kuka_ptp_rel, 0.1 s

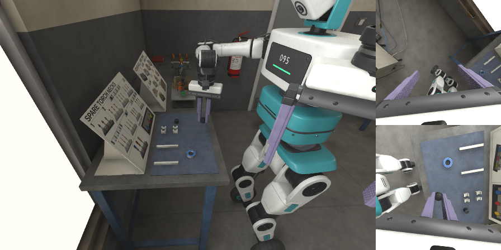R joints 81 32 -81 115 -95 97 15, 380 -95 118, 0 0 -100, 92 -38 0, 22. L joints 156 78 -121 117 -63 115 -90, 306 378 323, 0 0 -100, 76 -65 0, 128. Torso joints 380. Base. Camera 532 523 542, -11 -80 -59, -99 13 1

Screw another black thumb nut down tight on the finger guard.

R: PTP_REL {A1 0.17, A2 3.95, A3 0.80, A4 1.68, A5 0.81, A6 0.30, A7 -4.63}
R: GRIP(13.9)
